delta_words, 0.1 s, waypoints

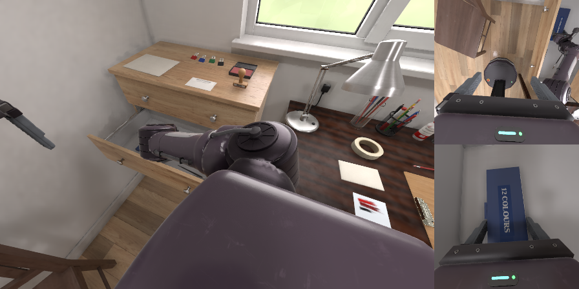R -341 753 567, -52 82 24, 40 -1 92, 85. L -331 217 127, 0 100 0, 40 0 92, 110. Camera 1336, 0 77 64, 100 0 0

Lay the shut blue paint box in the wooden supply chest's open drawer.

R right 1 down 2 tipaway 0 open 25 L right 0
